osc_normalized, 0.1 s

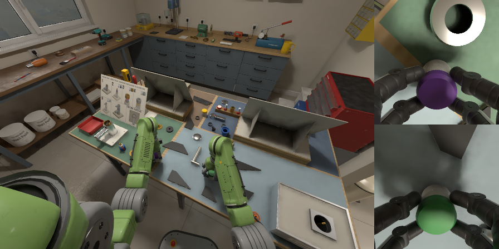R 445 -53 44, 0 0 -100, -10 99 0, 29, tips 18 -23 146, 18 22 146, -18 22 146, -18 -22 147. L 489 273 44, 0 0 -100, 86 51 0, 26, tips 18 21 146, 18 -21 146, -18 -19 146, -18 20 146. Base. Head 11 47. Camera 111 16 760, 67 13 -73, 19 -98 0

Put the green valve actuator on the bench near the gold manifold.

[0.000, 0.000, 0.000, 0.000, 0.000, 0.000, 0.88, 0.000, 0.068, -0.046, 0.000, -0.092, -0.074, 0.000, -0.090, -0.074, 0.000, 0.093, -0.074, 0.000, 0.000, 0.000, 0.000, 0.000, 0.000, 0.89, 0.000, -0.066, -0.039, 0.000, 0.094, -0.070, 0.000, 0.092, -0.067, 0.000, -0.091, -0.067, 0.000, 0.000, 0.000, 0.000, 0.000]
